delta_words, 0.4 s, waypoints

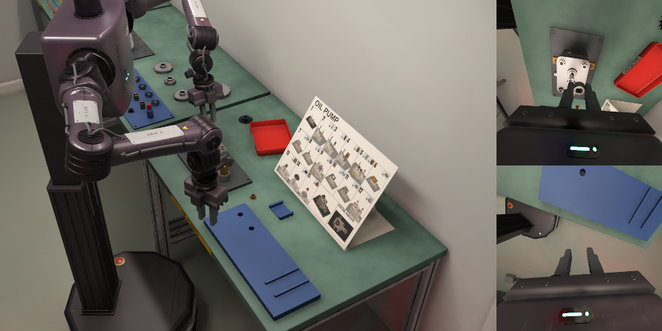R -112 1085 1102, 0 100 0, 82 0 -58, 29. L -135 1106 1595, 9 99 -14, 83 0 55, 20. Base. Camera 1256, 0 63 77, 100 0 0

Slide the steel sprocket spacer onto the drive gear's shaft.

R right 0 tipaway 0 L left 12 down 10 near 19 cw 4 close 20 B500500500
